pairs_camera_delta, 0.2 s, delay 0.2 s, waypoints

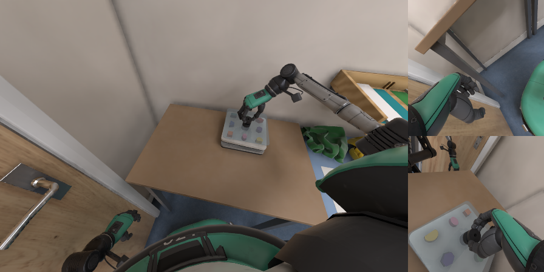R 205 -78 621, -1 63 78, -99 8 -8, 27, tips 15 27 124, 24 67 125, 6 69 125, -10 40 64, -21 40 57. L -303 392 586, -3 63 78, -21 76 -62, 40, tips 15 -19 125, 21 -74 125, 4 -74 125, -12 -75 122, -27 -77 109. Base. Camera 1352, 2 -63 -78

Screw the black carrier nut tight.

R: position x=-1 y=+0 z=-1 rotation rx=-0.5 ry=+28.2 rz=+34.9 grip=-15 thumb thumb_x=+3 thumb_y=+22 thumb_z=-7 index index_x=-2 index_y=-11 index_z=-3 middle middle_x=+0 middle_y=-13 middle_z=-4 ring ring_x=+0 ring_y=+0 ring_z=-5 little little_x=+0 little_y=+0 little_z=-3 | L: position x=+0 y=+0 z=+0 rotation rx=+0.0 ry=-0.2 rz=-0.1 thumb thumb_x=+1 thumb_y=+0 thumb_z=-1 index index_x=+0 index_y=+0 index_z=+0 middle middle_x=+0 middle_y=-1 middle_z=+0 ring ring_x=+0 ring_y=+0 ring_z=+0 little little_x=+0 little_y=+0 little_z=+0 | base forward=+0 left=+0 turn_left=+0.0
